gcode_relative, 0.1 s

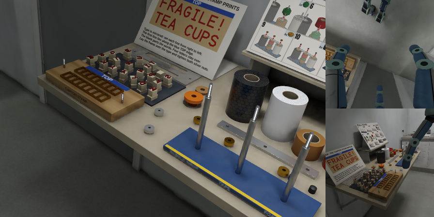R 274 211 311, 0 0 -100, 0 100 0, 142, tips 0 -82 147, 71 41 147, -71 41 147. Base. Camera 15 -780 589, 63 54 -56, 70 -71 11

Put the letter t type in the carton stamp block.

G91 G1 X2.2 Y-2.2 Z0.0
